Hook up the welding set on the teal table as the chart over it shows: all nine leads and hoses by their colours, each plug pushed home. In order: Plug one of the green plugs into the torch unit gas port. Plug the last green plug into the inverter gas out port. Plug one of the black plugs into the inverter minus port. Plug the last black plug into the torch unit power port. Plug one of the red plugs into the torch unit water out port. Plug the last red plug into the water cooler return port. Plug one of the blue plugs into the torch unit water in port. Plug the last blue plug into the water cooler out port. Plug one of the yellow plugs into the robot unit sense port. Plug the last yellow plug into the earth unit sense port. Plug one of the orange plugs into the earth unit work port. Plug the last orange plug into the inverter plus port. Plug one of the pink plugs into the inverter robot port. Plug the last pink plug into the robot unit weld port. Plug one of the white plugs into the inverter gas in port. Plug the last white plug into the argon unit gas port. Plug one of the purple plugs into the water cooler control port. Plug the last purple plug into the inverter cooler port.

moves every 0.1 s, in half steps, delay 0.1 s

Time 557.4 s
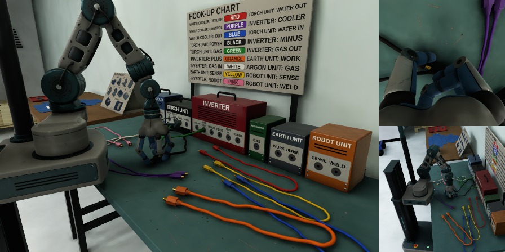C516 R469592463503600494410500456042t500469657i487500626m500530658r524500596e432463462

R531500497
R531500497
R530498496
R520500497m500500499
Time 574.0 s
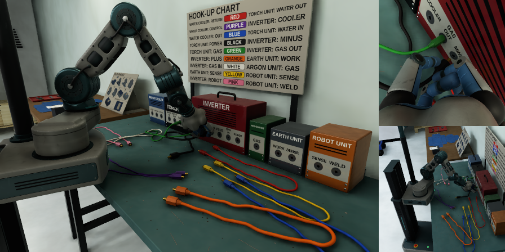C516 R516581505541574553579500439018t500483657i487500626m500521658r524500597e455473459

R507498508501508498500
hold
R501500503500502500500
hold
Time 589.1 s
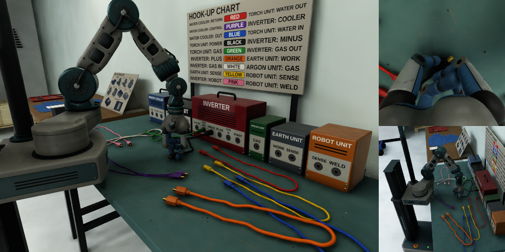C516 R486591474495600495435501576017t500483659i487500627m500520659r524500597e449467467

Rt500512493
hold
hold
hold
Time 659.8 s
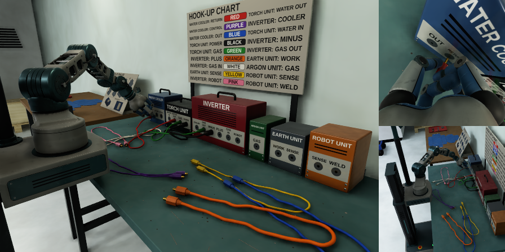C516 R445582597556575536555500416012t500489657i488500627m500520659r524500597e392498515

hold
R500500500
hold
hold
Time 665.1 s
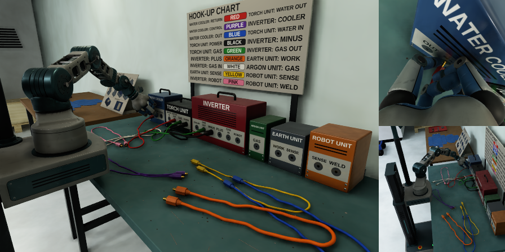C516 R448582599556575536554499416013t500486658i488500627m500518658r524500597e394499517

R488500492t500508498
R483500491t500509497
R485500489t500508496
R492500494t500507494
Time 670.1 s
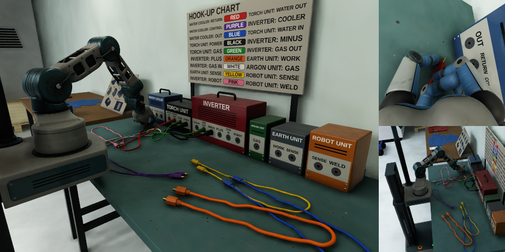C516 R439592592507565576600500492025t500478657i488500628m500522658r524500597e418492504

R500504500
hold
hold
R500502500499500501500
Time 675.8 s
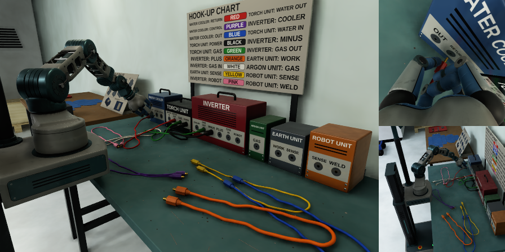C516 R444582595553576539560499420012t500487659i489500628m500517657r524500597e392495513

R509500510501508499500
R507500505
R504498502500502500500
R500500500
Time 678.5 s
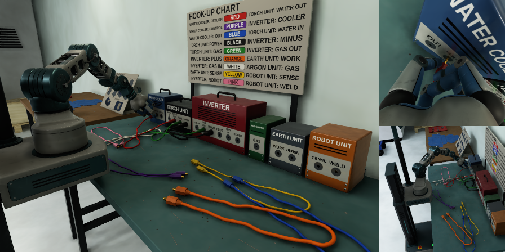C516 R446582597555575536556499417012t500489657i489500628m500519658r524500597e393498516

hold
hold
R507500505
R512500508
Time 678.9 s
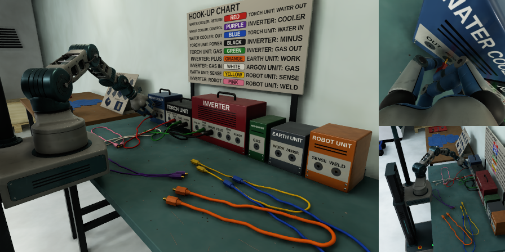C516 R447582598555575536556499417012t500489657i489500628m500519658r524500597e393498516

R512498508
R512498508
R515498508
R515498508
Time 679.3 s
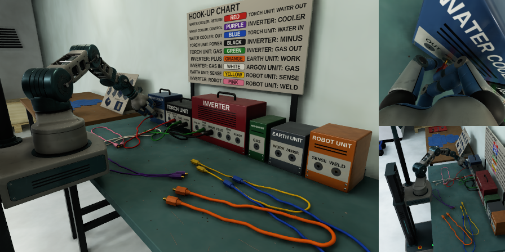C516 R448581599555575536556499417011t500490657i489500628m500520658r524500597e394498516

hold
R511500503t500498502
Rt500497502
Rt500496503
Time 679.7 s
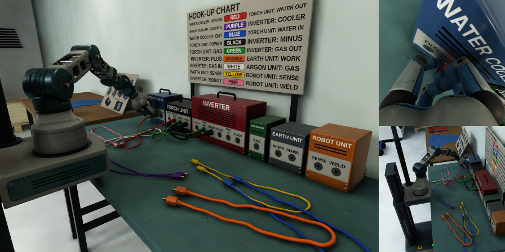C516 R448581599555575536556499417012t500488658i488500627m500519658r524500597e394499517

Rt500499501i501500501m500489495
Rt500492499i499500500m500505501
Ri499500500m500507501
Rm500506500
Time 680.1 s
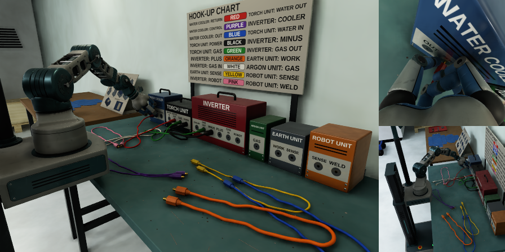C516 R448581599555575536556499417017t500483658i488500627m500519658r524500597e395498516

Rt500493498i501500500
Rt500491500m500499500
Rt500488501m500497500
hold
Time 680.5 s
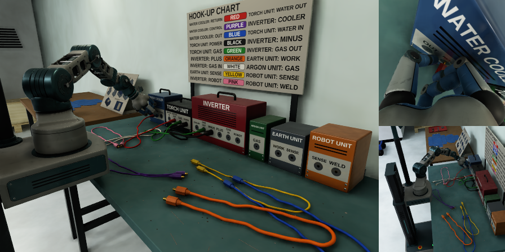C516 R448581599556575537556499417028t500475656i487500627m500522658r524500597e394499516

Rt500504503
Rt500507502
Rm500499500
Rm500497499
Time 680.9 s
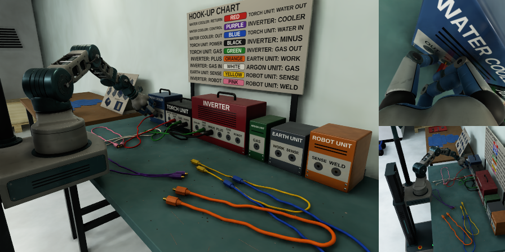C516 R448581599555575537557499417024t500479658i488500628m500522658r524500597e394498516

Rt500500501m500495499
Rm500494498
hold
R506498497m500498499
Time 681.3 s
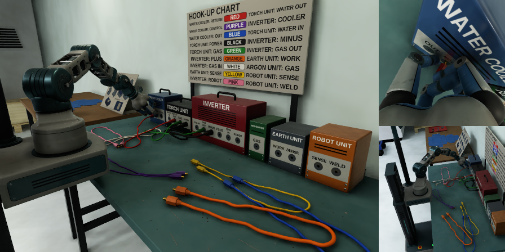C516 R448581599555575537557499418023t500479658i488500628m500521658r524500597e394498516

R500494492500500503500m500498498e498494491
R494494487500496503500m500498498
R485496484498492504500
R485502484497490506500m500501501
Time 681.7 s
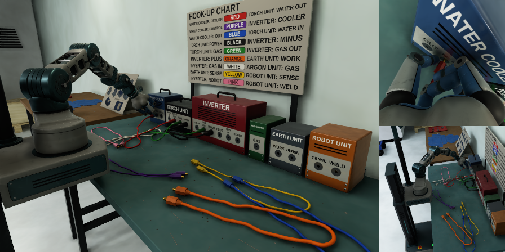C516 R447580597553576538558500418021t500479659i488500628m500519656r524500597e394497515

R489502491m500503501
hold
hold
hold
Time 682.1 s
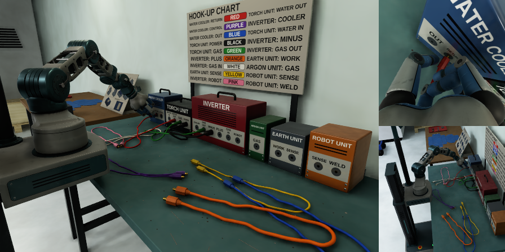C516 R445581596550577539561500421023t500479659i488500628m500521657r524500597e394494513

hold
R494500497500496500500
R488500492500494500500
R486504491502496496500
R490508492506498492500
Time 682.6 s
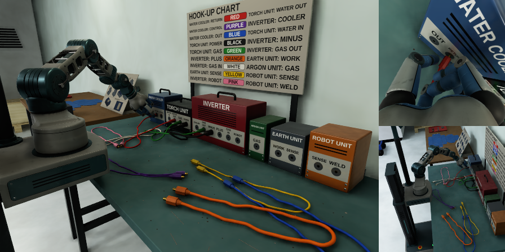C516 R444581595549577540563500422024t500479659i488500628m500522657r524500597e393493512

R495508494
hold
hold
hold
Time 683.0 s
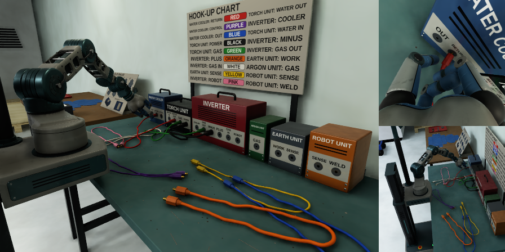C516 R442582594552574542563500423024t500479659i488500628m500522657r524500597e391493511

hold
R500500500
hold
R500502500
R500504500
hold
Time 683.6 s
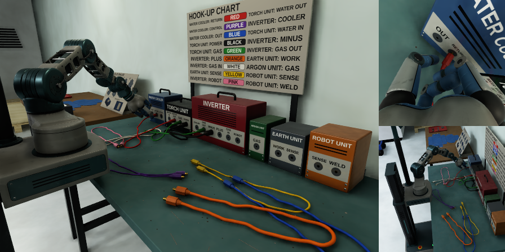C516 R442582594552574542563500423024t500479659i488500628m500522657r524500597e391493511

hold
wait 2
Rt500506498m500496500
Rt500510499m500492499
Rt500510499m500492498
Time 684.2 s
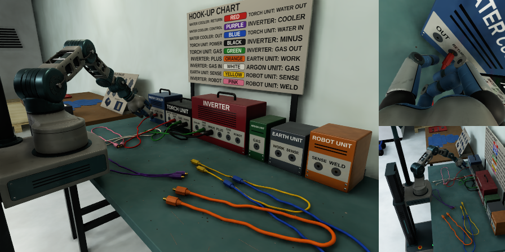C516 R442583594552574542563500423022t500480659i488500628m500521657r524500597e391494511

Rm500491497
Rm500489495
Rt500504499m500489495
Rt500506498
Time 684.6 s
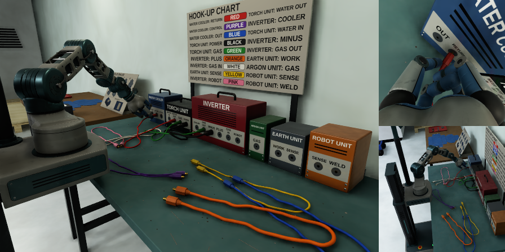C516 R442583594552574542563500423007t500488658i488500628m500515656r524500597e391494511

Rt500509497
Rt500510495
Rt500511494
Rt500511492
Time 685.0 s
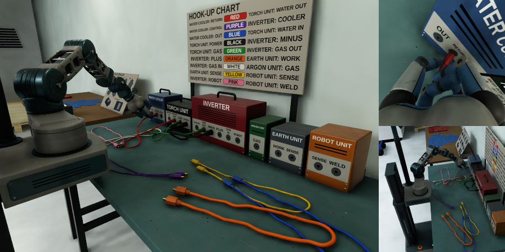C516 R442583594552574542563500423005t500490659i488500628m500514656r524500597e391494511

hold
hold
hold
R503498503
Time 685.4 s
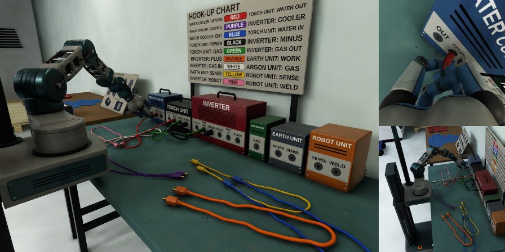C516 R442583594552574542563500423004t500492656i488500628m500516657r524500597e391494511

R507498505
R508498506501500499500
R511498506t500497503
R514498506t500495505
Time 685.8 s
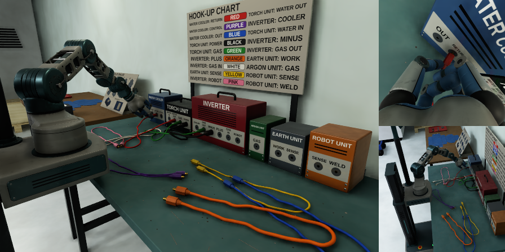C516 R443583594552575542563500423004t500493655i488500628m500516657r524500597e391494511

R517496507t500494505
R519496507
R521496508t500501499
R519496510t500507495
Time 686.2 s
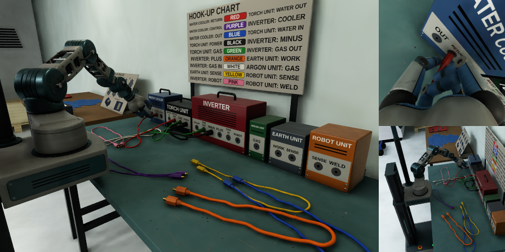C516 R443583594552575542564500423008t500484662i488500628m500511655r524500597e392494512

R519496512
hold
Rt500511495
Rt500516492
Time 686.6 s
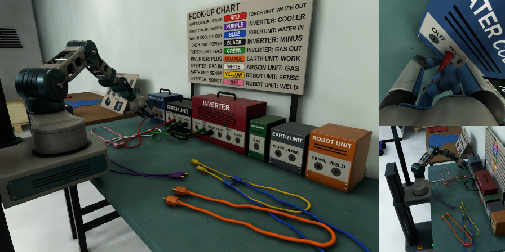C516 R445583595552575542563500423007t500484660i488500627m500511654r524500597e393494512

Rt500520489
R511494506501500499500t500521488
Rt500521488
Rt500520487
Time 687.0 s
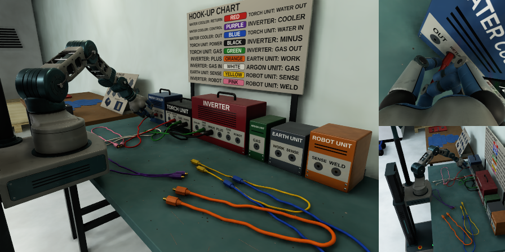C516 R444583595551575542564499423005t500489658i489500628m500513655r524500597e393494512

hold
hold
R521494505
R528494507504504499500
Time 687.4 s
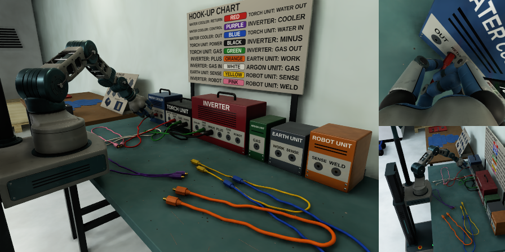C516 R444583595551575542564499423003t500492656i489500628m500514656r524500597e393494512

R531496507
R531496507t500498502
R531496507t500496504
R531496507
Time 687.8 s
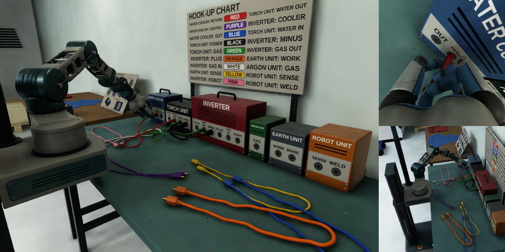C516 R444583595551575542564500423005t500489658i489500628m500513655r524500597e393495512

Rt500499503
Rt500506498
Rt500512494
R514494509
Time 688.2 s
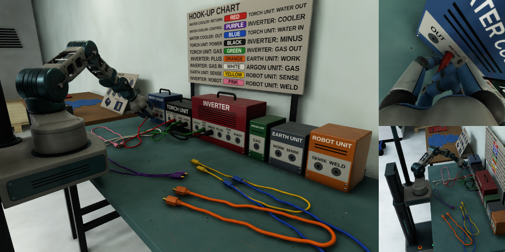C516 R446583595552575541563500422005t500485661i488500626m500509653r524500597e394495512

R504494502t500506495
R501494499t500506495
R503496497t500508494
R504496499t500514492
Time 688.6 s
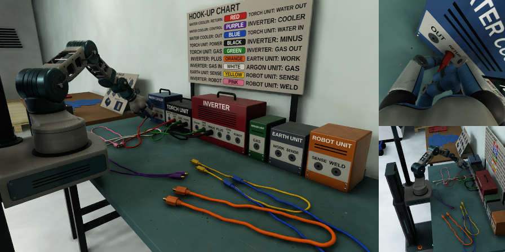C516 R445583594552574542563500422006t500485659i488500627m500510654r524500597e393494512

R503496500t500518490
Rt500519490
hold
Rt500495501m500504500
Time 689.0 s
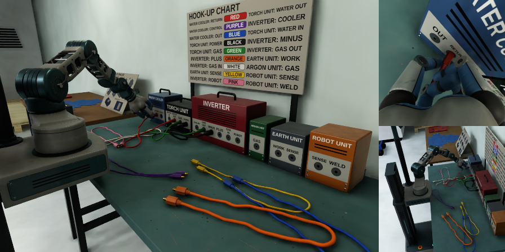C516 R444583595552574542563500422002t500491657i489500628m500512655r524500597e393494512

R510496499t500492499m500505500
Rm500505500
Rt500493499m500505500
Rt500492498m500505499
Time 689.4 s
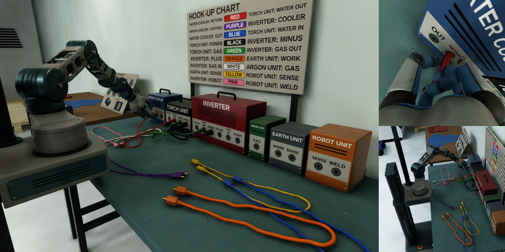C516 R445583595552574542563500422015t500483656i488500627m500517655r524500597e393494512

Rt500490499m500505499
Rt500495501m500505500
Rt500501503m500503502
Rm500500502
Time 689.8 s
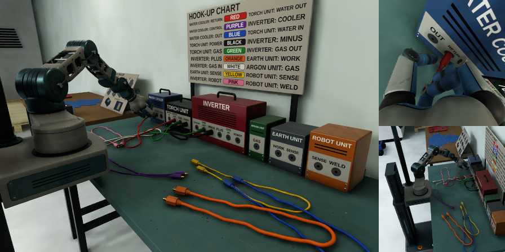C516 R445583595552574542563500422029t500475657i488500627m500523655r524500597e393494512

Rt500503501
Rm500499501
Rt500501500
Rm500500501
hold
R496494496
R484480485
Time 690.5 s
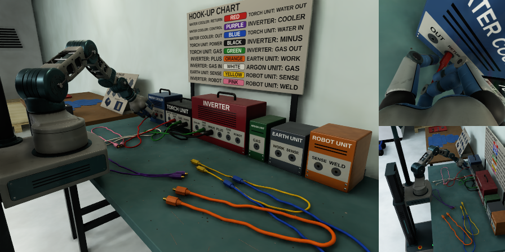C516 R445583594552574542563500422026t500478658i488500627m500522657r524500597e393494511

R467468473
R451464461
R442464453
R435464446
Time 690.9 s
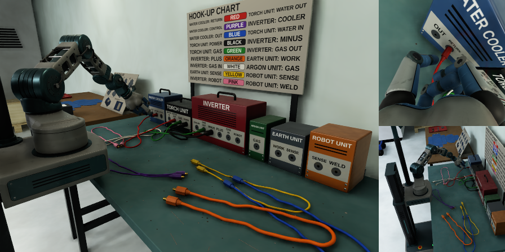C516 R439577590552574543563500422025t500478658i489500628m500522658r524500597e388488507

R428464441
R425466438e454448452
R427468440e460446455
R431470441e464450457
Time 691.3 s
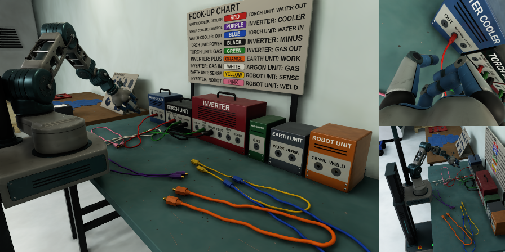C516 R425570578552574543563501422025t500478658i489500628m500522658r524500597e379478496

R432474443e464462457
R438476449e467470457
R446482458e471478462
R455484462e476482468
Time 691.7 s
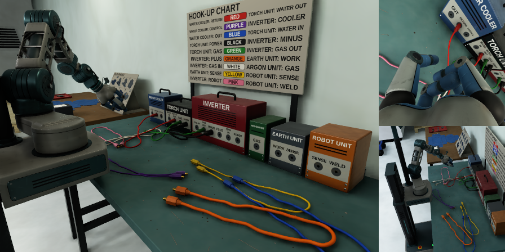C516 R409563565552574543563501422025t500478658i489500628m500522658r524500597e370468485

R466488471e483486475
R482494486
hold
hold
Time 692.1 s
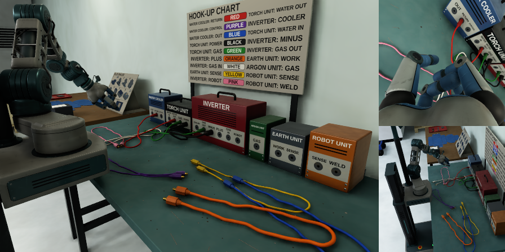C516 R404561560552574543563500422025t500478658i489500628m500522658r524500597e368466482

R501500499
hold
hold
R500500500e508492506
Re512490511
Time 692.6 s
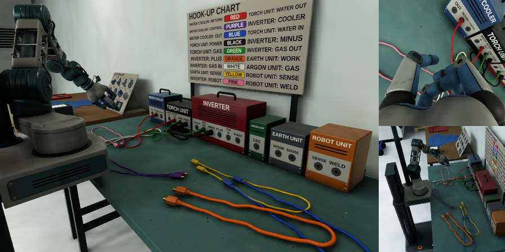C516 R404562560552574542563500422025t500478658i489500628m500522658r524500597e368466482

hold
hold
hold
hold
